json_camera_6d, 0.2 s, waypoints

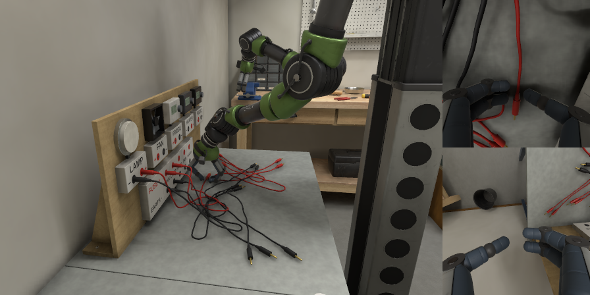R 92 -251 1332, -18 92 36, -19 32 -93, 19, tips 0 -19 129, 12 18 131, -12 18 131. L -51 118 1044, 0 92 38, -97 -9 21, 20, tips 0 19 129, 12 -18 130, -12 -18 131. Base. Camera 1252, -2 -95 -33
{"right": {"position": [0.092, -0.251, 1.332], "rotation": [0.966, 0.233, -0.112, -0.185, 0.323, -0.928], "gripper": 0.019, "thumb": [0.000, -0.019, 0.129], "index": [0.012, 0.018, 0.131], "middle": [-0.012, 0.018, 0.131]}, "left": {"position": [-0.051, 0.118, 1.044], "rotation": [-0.229, 0.370, -0.900, -0.973, -0.086, 0.212], "gripper": 0.020, "thumb": [0.000, 0.019, 0.129], "index": [0.012, -0.018, 0.130], "middle": [-0.012, -0.018, 0.131]}, "base": [0.000, 0.000, 0.000]}

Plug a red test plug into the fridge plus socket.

{"right": {"position": [0.092, -0.251, 1.332], "rotation": [0.966, 0.235, -0.111, -0.185, 0.324, -0.928], "gripper": 0.020, "thumb": [0.000, -0.019, 0.129], "index": [0.012, 0.018, 0.131], "middle": [-0.012, 0.018, 0.131]}, "left": {"position": [-0.049, 0.117, 1.052], "rotation": [-0.229, 0.371, -0.900, -0.973, -0.086, 0.212], "gripper": 0.020, "thumb": [0.000, 0.019, 0.129], "index": [0.012, -0.018, 0.131], "middle": [-0.012, -0.018, 0.131]}, "base": [0.000, 0.000, 0.000]}
